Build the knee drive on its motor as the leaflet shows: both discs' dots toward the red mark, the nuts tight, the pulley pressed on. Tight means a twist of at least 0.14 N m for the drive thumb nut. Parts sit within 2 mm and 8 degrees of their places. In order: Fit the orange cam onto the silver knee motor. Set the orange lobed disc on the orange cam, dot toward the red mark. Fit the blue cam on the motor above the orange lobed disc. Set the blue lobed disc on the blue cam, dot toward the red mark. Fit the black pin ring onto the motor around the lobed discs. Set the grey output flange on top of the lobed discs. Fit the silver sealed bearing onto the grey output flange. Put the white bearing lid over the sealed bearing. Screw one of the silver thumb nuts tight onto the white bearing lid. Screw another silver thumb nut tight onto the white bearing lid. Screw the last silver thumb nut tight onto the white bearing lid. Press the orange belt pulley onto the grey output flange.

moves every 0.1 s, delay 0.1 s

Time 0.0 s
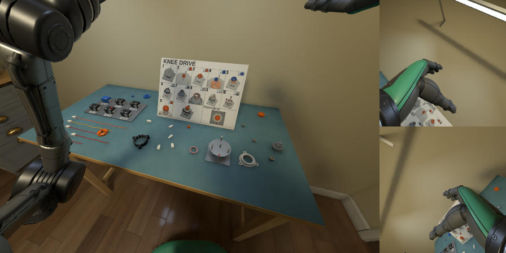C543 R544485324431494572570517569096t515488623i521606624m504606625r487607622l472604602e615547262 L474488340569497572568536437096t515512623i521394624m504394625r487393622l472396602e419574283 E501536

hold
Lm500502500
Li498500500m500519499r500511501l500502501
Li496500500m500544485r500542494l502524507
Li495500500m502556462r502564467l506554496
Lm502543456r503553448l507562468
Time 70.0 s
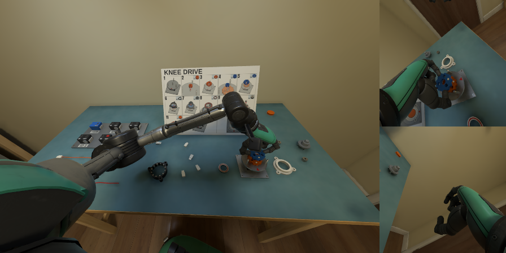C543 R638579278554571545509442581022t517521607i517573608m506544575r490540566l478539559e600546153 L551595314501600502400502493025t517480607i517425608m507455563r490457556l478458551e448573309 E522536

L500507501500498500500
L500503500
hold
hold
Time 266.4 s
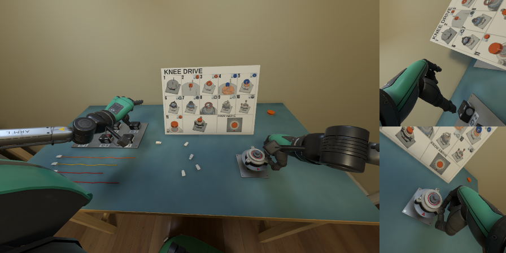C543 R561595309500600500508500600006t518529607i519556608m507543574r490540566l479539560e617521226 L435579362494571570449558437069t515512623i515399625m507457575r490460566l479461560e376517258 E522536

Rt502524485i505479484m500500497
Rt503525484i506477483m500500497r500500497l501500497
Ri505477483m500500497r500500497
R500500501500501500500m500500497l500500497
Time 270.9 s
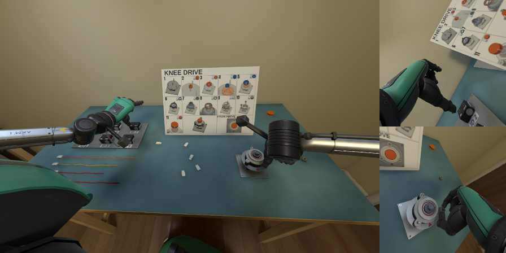C542 R561596308501600501581499559004t516532608i518557609m507545563r490543556l478542551e607522247 L435580362494571570449558437069t515512623i515399625m507457575r490460566l479461560e376518259 E522536

Rt499498500i500502500
Rt501498500i500502500
Rt501495500i500504499m500500501
Rt502495500i499506499m500499505r500498504l500499501
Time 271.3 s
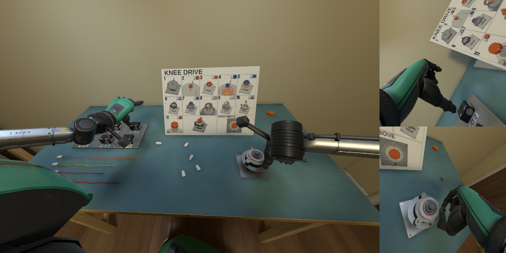C543 R561596308500600500579500561007t514530608i518560609m507545563r490543556l478542551e608522246 L435580362494571570449558437069t515512623i515399625m507457575r490460566l479461560e376517259 E522536

Rt502496499i499504499m500498507r500499504l501498505
Rt502501499m500498508r500498507l500498504
Rt501504499m500500506l501499506
Rr500499505
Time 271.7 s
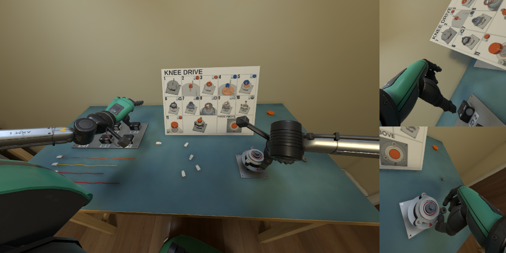C543 R561596308500600500579500561013t517526607i517565608m507543570r490541560l478540554e608522246 L435580362494571570449558437069t515512623i515399625m507457575r490460566l479461560e376517258 E522536

Rm500501502r500500502l501500504
Rr500500502l500500502
hold
Rt500501499
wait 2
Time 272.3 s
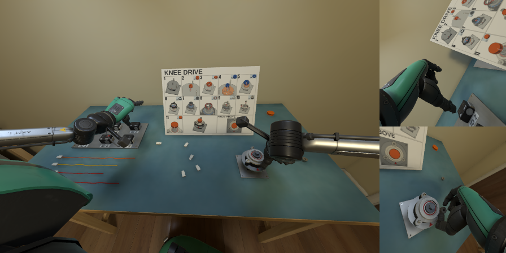C543 R561596308500600500579500561010t518530607i517565608m507544574r490540566l479539559e608522246 L435580362494571570449558437069t515512623i515399625m507457575r490460566l479461560e376517258 E522536

Rt500502500
hold
Rt501502500
hold
hold
Rt500501499
hold
hold
hold
Rt500502499
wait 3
R501500500500477500500t500502500i500499500e513495480
R502499500500453500500
R503498500500443501500e526499450
R502499501500446501500t500501500i501497500
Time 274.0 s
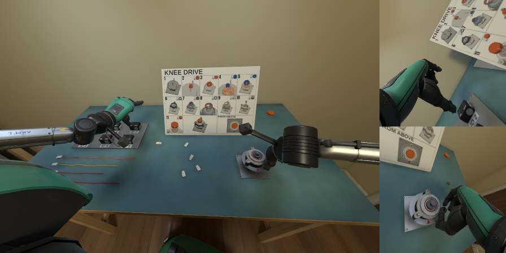C543 R561596308500600499556500583009t518530606i518564608m507544574r490540566l479539559e613521238 L435580362494571570449558437069t515512623i515399625m507457575r490460566l479461560e377517258 E522536

R501498501501466501500t500499500i501495500
R500498502502487501500t500499500i501495500
Ri500495500
Ri500495500
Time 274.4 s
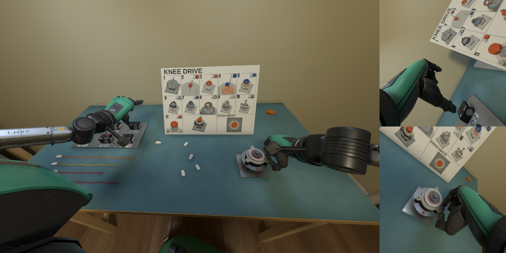C543 R561595308500600500508500600007t518530607i518560608m507544574r490540566l479539559e617521226 L435579362494571570449558437069t515512623i515399625m507457575r490460566l479461560e376517258 E522536

Ri500497500
Rt501509496i502493495m500500499r500500499l500500499
Rt501517492i503486490m500500497r500500497l500500497
Rt502522488i504481486l501500497
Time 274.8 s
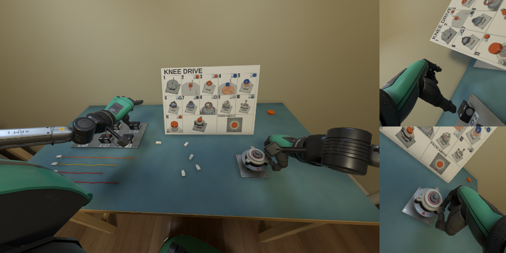C543 R561595308500600501508499600006t518529607i518558609m507544574r490540566l479539559e618521226 L435579362494571570449558437069t515512623i515399625m507457575r490460566l479461560e376517258 E522536

R499499500t502522488i504481486m500500497r500500497
R499499500500501500500t502522487i504479485m500500497r500500497l501501498
R499499500500510500500m500500497l500500498
R499500500500519499500i505479484m500500497r500500497l500500498
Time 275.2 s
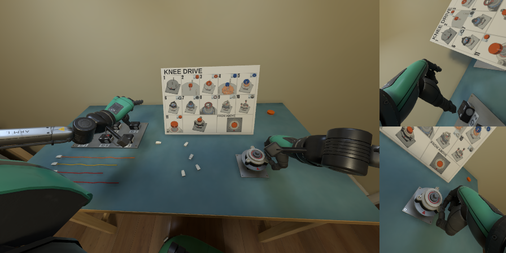C543 R561595308500600500508500600003t518533606i518557608m507544570r490540562l479540556e618521226 L435579362494571570449558437069t515512623i515399625m507457575r490460566l479461560e376517258 E522536

R499500500500524499500t503521486m500500497r500500497l500500498e491495521
R499500500500525500500
R499500501500525499500m500500497r500501498l500501498
R499500501500525499500
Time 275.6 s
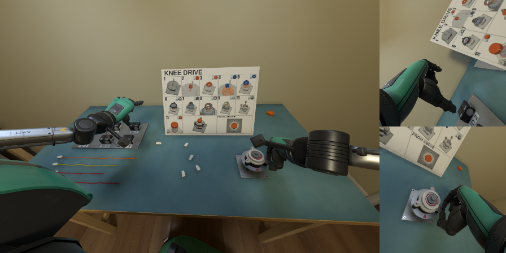C542 R561596308499600500538500592003t516533607i518558608m507544566r491540559l479540553e615521233 L435580362494571570449558437069t515512623i515399625m507457575r490460566l479461560e376518259 E522536

R499500501500525499500
R499500501500526499500m500501498r499501499l500501499e485498525
R499500501500526499500
R500500501500524499500
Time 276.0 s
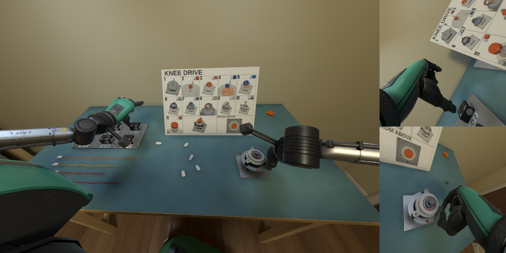C542 R561596307499600499568501573002t515534606i518558608m507544564r490541557l478541552e611521242 L435580362494571570449558437069t515512623i515399625m507457575r490460566l479461560e376518259 E522536

R500500502501515499500r500501499
R500500502501506499500
hold
hold
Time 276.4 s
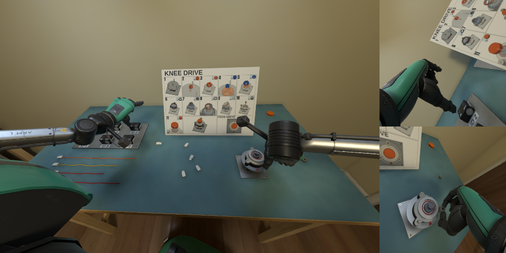C542 R561596307500600500583500556003t514534606i518558608m507545562r490542556l478542551e607522247 L435580362494571570449558437069t515512623i515399625m507457575r490460566l479461560e376518259 E522536

R500500502500501499500
hold
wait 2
Rt508520486r500501499
hold
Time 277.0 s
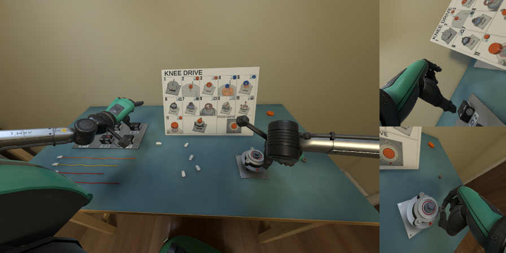C542 R561596307500600500583501556003t514534606i518558608m507545562r490542556l478542551e607522247 L435580362494571570449558437069t515512623i515399625m507457575r490460566l479461560e376518259 E522536

hold
hold
hold
hold
hold
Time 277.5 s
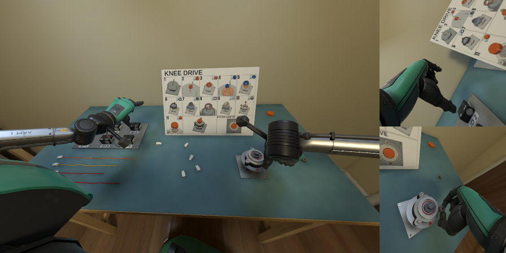C542 R561596307500600500583501556003t515534606i518558608m507545562r490543556l478542551e607522247 L435580362494571570449558437069t515512623i515399625m507457575r490460566l479461560e376518259 E522536

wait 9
Rt509521486i505479484
hold
Rt507516490i504483489
R500499504500498499500t502506497i501494497
R500499505500495499500t499500500i500501500
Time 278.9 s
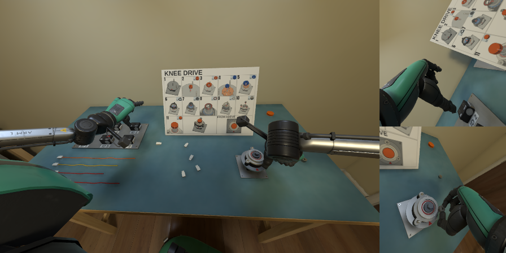C542 R561596307500600500583501556003t516534606i518558608m507545562r490543556l478542551e607522247 L435580362494571570449558437069t515512623i515399625m507457575r490460566l479461560e376518259 E522536

R500499505501495500500t499499500
Rt500498500i500502500
R501500502500499500500t501497499i500502499
Rt502495500i500506499m500499502r500499501l500499501
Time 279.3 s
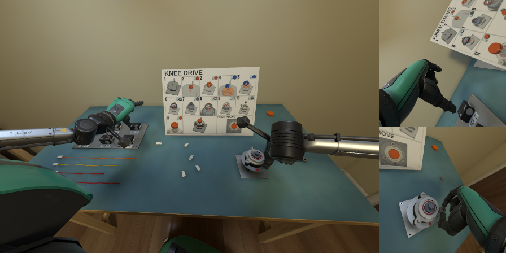C542 R561596308500600500579500561006t514532607i518560609m507545562r490543556l478542551e608522246 L435580362494571570449558437069t515512623i515399625m507457575r490460566l479461560e376518259 E522536

Rt503496500i499505499m500499506r500499502
Rt504497499i500503500r500498506l501498505
Rm500500506r500499504l501499504
Rt501501499m499500506r500497505l501498504
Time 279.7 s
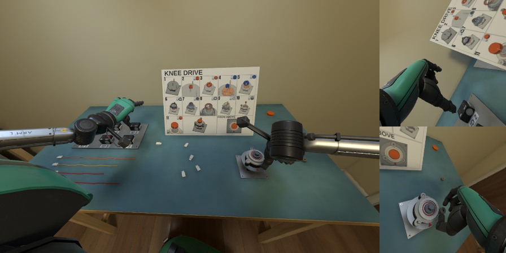C542 R561596308500600500579500561012t516527607i518565608m507544567r490542558l478540553e608522246 L435580362494571570449558437069t515512623i515399625m507457575r490460566l479461560e376518259 E522536

Rt500502500r500498504l500499504
Rt500503501m500500504l500500504
Rt500502500
Rt500502500r500501501
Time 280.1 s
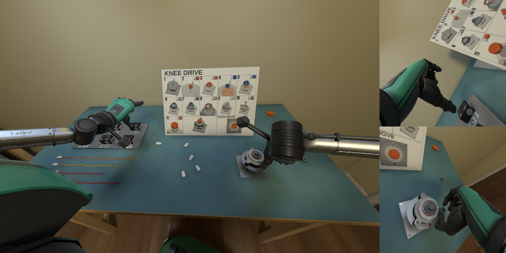C542 R561596308500600500579500561011t518528606i518565608m506544573r490539564l479539558e608522246 L435580362494571570449558437069t515512623i515399625m507457575r490460566l479461560e376518259 E522536

Rt500502500r500501501
Rt500502500r500501501
Rr500501501
Rt500502499
hold
Rt500502499
hold
hold
Rt500502499
hold
Rt500503499
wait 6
R501499501500477500500i500499500e512496481
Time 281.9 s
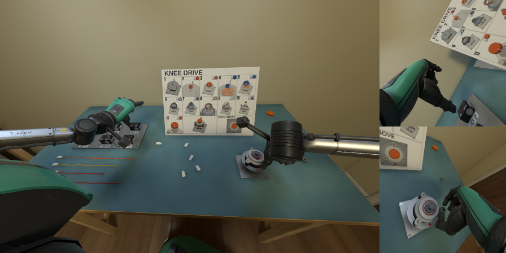C542 R561596308500600500579500561010t518530606i518565608m507544574r490541566l479539560e608522246 L435580362494571570449558437069t515512623i515399625m507457575r490460566l479461560e376518259 E522536

R501499501500454500500t500503500
R502499500500443501500e526500450
R502499501500446501500t500501500i500497500
R501498501501465501500t500499500i500495500
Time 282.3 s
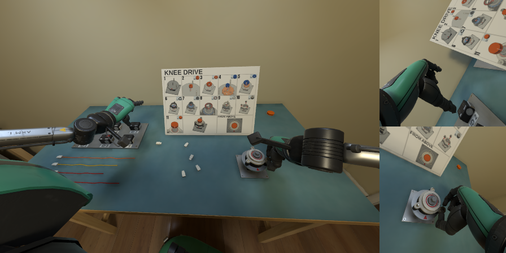C543 R561596308501600499537501593009t518530607i518564608m507544574r490541566l479539560e615521233 L435580362494571570449558437069t515512623i515399625m507457575r490460566l479461560e376517258 E522536

Ri500495500
Ri501495500
Ri501495500
Rt500501499i500499499
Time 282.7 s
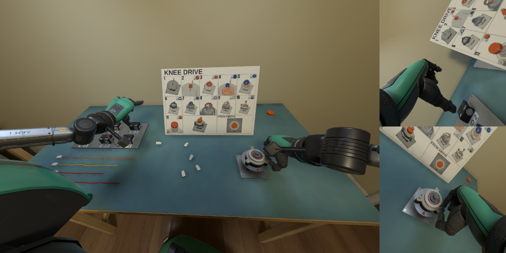C543 R561595308500600500508500600007t518529607i518559608m507544574r490541566l479539560e618522226 L435580362494571570449558437069t515512623i515399625m507457575r490460566l479461560e376517258 E522536

Rt501509496i501493495m500500498r500500499l500500499
Rt502517492i503486490m500500497r500500497l500500497
Rt503523488i505480486l501500497
Rt503523487i505479485m500500497r500500497
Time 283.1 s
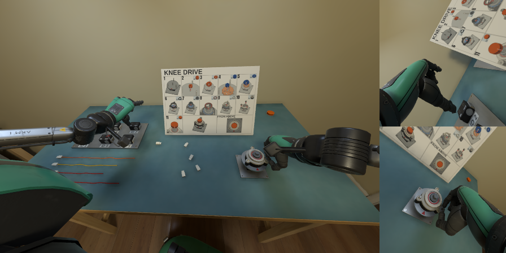C543 R561595308500600500508500600004t518532606i518558608m507544573r490541565l478540559e618522226 L435580362494571570449558437069t515512623i515399625m507457575r490460566l479461560e376517258 E522536

R499500501500501500500i505479484m500500497r500500497l501501498
R500500500500510500500t503522486m500500497l500500498
R500501500500519500500i505478483m500500497r500500497l500500498
R500501500500524499500m500500497r499500497l500500498e492496520
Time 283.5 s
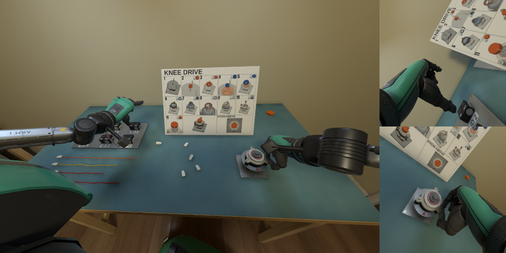C543 R561595308500600500517500599004t516533607i518559608m507544569r491540561l479540555e617522227 L435580362494571570449558437069t515512623i515399625m507457575r490460566l479461560e376517259 E522536

R500501500500525499500
R500501500500525499500m500500497r500501497l500501498
R500501500500525500500
R500501500500525500500e486498524
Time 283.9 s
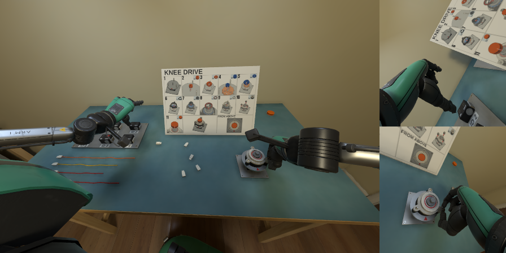C543 R561595308500600500546500589003t514533607i519559609m507544566r490541558l479540553e614521235 L435580362494571570449558437069t515512623i515399625m507457575r490460566l479461560e376517258 E522536

R500501500500526499500t508521486m500501498r499501499l500501498
R500501500499526499500
R500501500499524500500
R500501500500515500500r500501499
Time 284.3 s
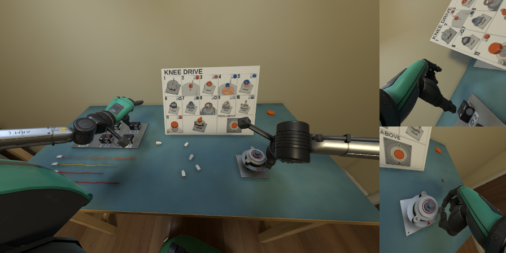C543 R561595307500600500575500566003t512534607i519559608m507545563r490542556l478542551e609521244 L435580362494571570449558437069t515512623i515399625m507457575r490460566l479461560e376517258 E522536

R500501501500506499500
R500501501
Rt511521485r500501500
hold
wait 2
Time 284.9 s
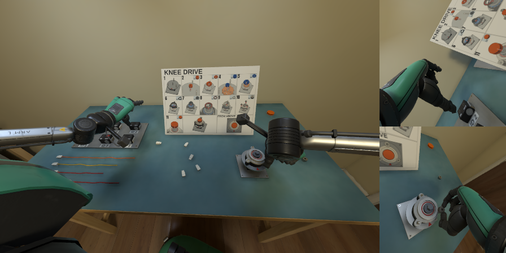C543 R561595307500600500583500556003t512534607i519558608m507545563r490543556l478542551e607521247 L435579362494571570449558437069t515512623i515399625m507457575r490460566l479461560e376517258 E522536

hold
hold
hold
hold
hold
hold
hold
Rt511522485i505479484
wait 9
Rt511522484i505480485
hold
Rt511522485i505480486
R498501504500499500500t506511494i502490494
R498501506500496500500t499500500i500500501
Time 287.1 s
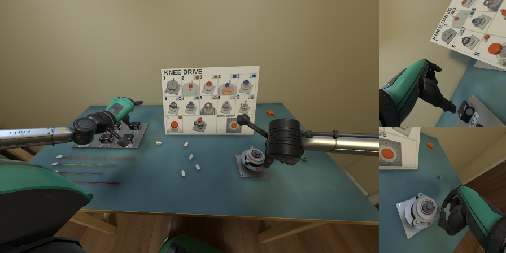C542 R561595307500600500583500556003t515534607i518558608m507545563r490543556l478542551e607521247 L435579362494571570449558437069t515512623i515399625m507457575r490460566l479461560e376517259 E522536

R497502506500495500500t499499500i500501500
R498502506500496500500t499498500i500502500
R499501504500497500500t501497500i500502499
R500500502t501496500i499503500
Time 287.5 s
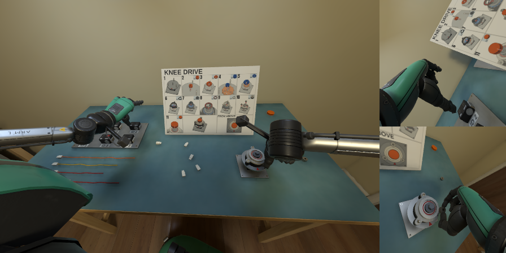C543 R561595308500600500580500560005t512533607i518560609m507545563r490543556l478542551e608521246 L435579362494571570449558437069t515512623i515399625m507457575r490460566l479461560e376517259 E522536

Rt501495501i499504500
Rt501496499
Rt501499500m500500501
Rt502502499m500499505r500500503l500499501
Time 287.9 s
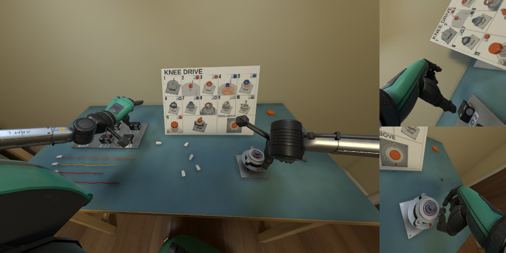C543 R561595308500600500579500561013t514527607i518564608m507545563r490543556l478542551e608521246 L435579362494571570449558437069t515512623i515399625m507457575r490460566l479461560e376517258 E522536

Rt503503500m500498507r500497506l501498505
R500500500m500498508r500498504l500498504
Rm499500506r500498506l501499506
hold
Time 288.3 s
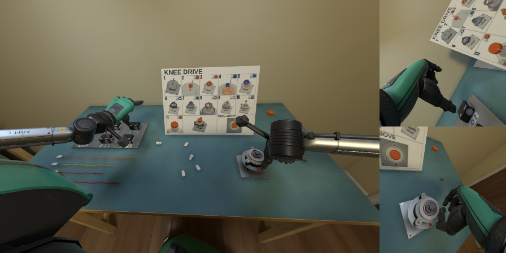C543 R561595308500600500579500561010t516529607i517564608m507543571r490541561l478540555e608521246 L435580362494571570449558437069t515512623i515399625m507457575r490460566l479461560e376517258 E522536

Rt501501499r500499503l501500503
Rr500500501
Rt501501499
hold
hold
Rt501501500
hold
hold
hold
hold
Rt500502499
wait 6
R501500500499477501500i500499499m500500502r500500502l500500502e511496481
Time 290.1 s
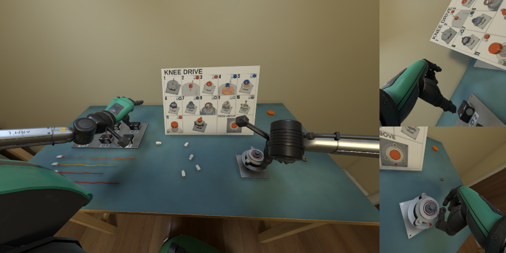C543 R561595308500600500579499561010t517529606i517565608m506544573r490540564l479539558e608521246 L435580362494571570449558437069t515512623i515399625m507457575r490460566l479461560e376517258 E522536

R502500499499454501500t501502500
R502499499500444501500m500500501e527499449
R502500500500446501500t500501500i500497500
R501498501501465501500t500499500i501495500
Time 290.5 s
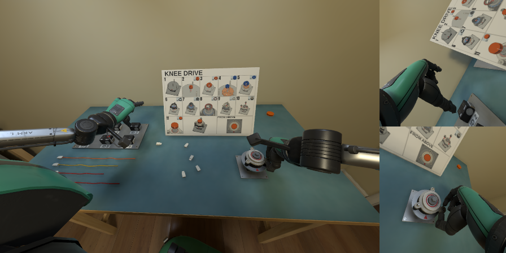C542 R561597308501600499528501596008t518530606i518564608m506543574r490540566l479539560e615522234 L435581362494571570449558437069t515512623i515399625m507457575r490460566l479461560e376518259 E522536

R500499501
Ri501495500
Ri500495500
Ri500495500
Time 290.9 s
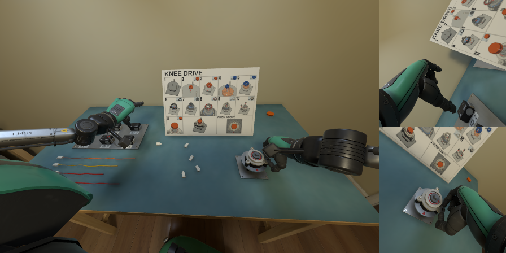C542 R561596308500600500508500600007t518529606i519559608m506543574r490540566l479539560e618522226 L435581362494571570449558437069t515512623i515399625m507457575r490460566l479461560e376518259 E522536

Rt500505498i500496497r500500499l500500499
R500500499500499500500t501515494i503488492m500500497r500500497l500500498
Rt502522488i504481485l501500497
Rt503523487i504479484m500500497r500500497
Rt502524486i501477483m500500497r500500497l501501497
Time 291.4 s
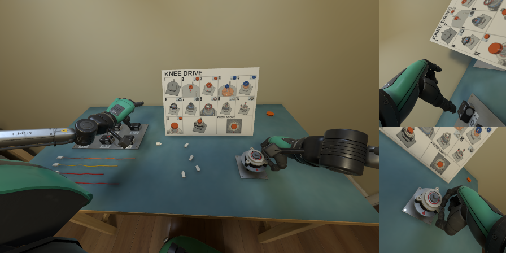C542 R562596308500600500507500600004t519532606i522558608m506544572r490540564l479539558e618523226 L435581362494571570449558437069t515512623i515399625m507457575r490460566l479461560e376518259 E522536

R500500500m500500497r500500497
R501500500500502500500i505476482m500500497r500500497l500500498
R501501500500511500500m500500497r500500497l500500498
R501501499500520500500
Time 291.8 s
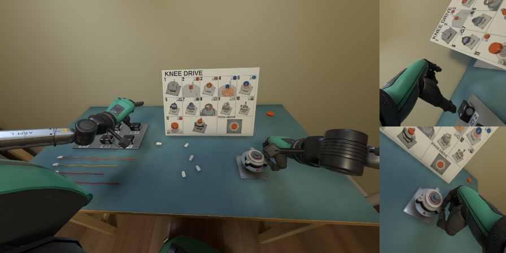C542 R561596308500600500507500600003t516533607i519558609m506544569r490540561l479540555e618523226 L435581362494571570449558437069t515512623i515399625m507457575r490460566l479461560e376518259 E522536

R501501499500524500500t505523485m500500497r500501497l500501498e492497519
R501501499499525500500
R501501499499525499500m500500497l500501498
R501501499500526499500
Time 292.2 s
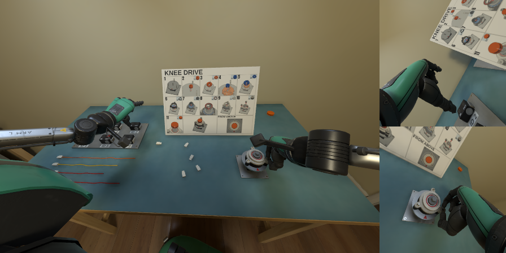C543 R561595308499600500538500593003t514533607i519559609m506544565r490541558l479541553e615521233 L435580362494571570449558437069t515512623i515399625m507457575r490460566l479461560e376518259 E522536

R500501499500526500500t508523484m500501498r499501499e486497524
R500501499500525500500
R499501499499525499500
R499501499499524499500r500501499
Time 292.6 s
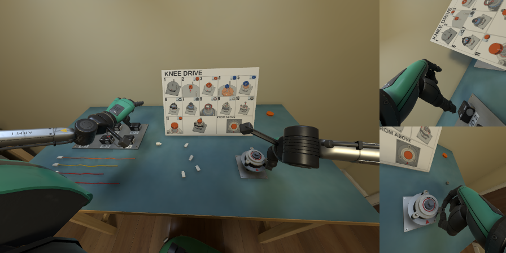C542 R561596308499600500565500576003t513533607i519558609m506544563r490542557l478541552e610521242 L435580362494571570449558437069t515512623i515399625m507457575r490460566l479461560e376518259 E522536

R499501500500515500500
R499501500500506500500
hold
Rt511523483
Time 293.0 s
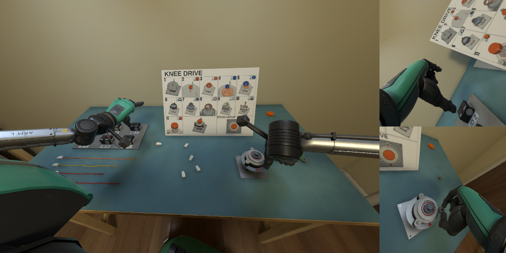C542 R561596307500600500583500556003t512534607i519558609m506545562r490542556l478541551e607522247 L435581362494571570449558437069t515512623i515399625m507457575r490460566l479461560e376518259 E522536

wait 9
Rt511523483i506477483
hold
hold
hold
hold
